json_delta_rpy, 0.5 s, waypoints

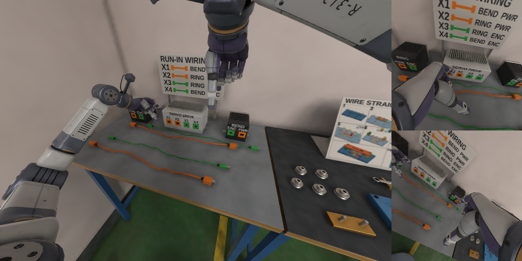R 447 63 382, 0 0 -100, 100 0 0, 72, tips 15 -12 123, 15 106 124, 6 43 74, -10 40 66, -21 39 60. L 625 354 194, 22 -66 -72, -94 -35 4, 72, tips 15 12 123, 15 -106 124, 6 -43 74, -10 -40 67, -21 -39 60. Base. Head 16 36. Camera 134 24 498, 78 22 -59, 28 -96 0

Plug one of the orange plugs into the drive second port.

{"right": {"position": {"x": -0.3, "y": -0.2, "z": -0.2}, "rotation": {"roll": 0.1, "pitch": 0.0, "yaw": 0.0}, "grip": 0.74, "thumb": {"thumb_x": -0.2, "thumb_y": 0.4, "thumb_z": 0.1}, "index": {"index_x": 0.2, "index_y": 0.1, "index_z": 0.4}, "middle": {"middle_x": 0.0, "middle_y": 0.0, "middle_z": -0.1}, "ring": {"ring_x": 0.0, "ring_y": -0.2, "ring_z": 0.5}, "little": {"little_x": -0.3, "little_y": -0.1, "little_z": 0.4}}, "left": {"position": {"x": 55.9, "y": -187.9, "z": -52.0}, "rotation": {"roll": 2.0, "pitch": -0.2, "yaw": -5.2}, "grip": 0.74, "thumb": {"thumb_x": -0.1, "thumb_y": -0.3, "thumb_z": 0.1}, "index": {"index_x": 0.2, "index_y": -0.1, "index_z": 0.4}, "middle": {"middle_x": 0.0, "middle_y": 0.0, "middle_z": -0.1}, "ring": {"ring_x": 0.0, "ring_y": 0.0, "ring_z": 0.1}, "little": {"little_x": 0.2, "little_y": 0.0, "little_z": -0.1}}}
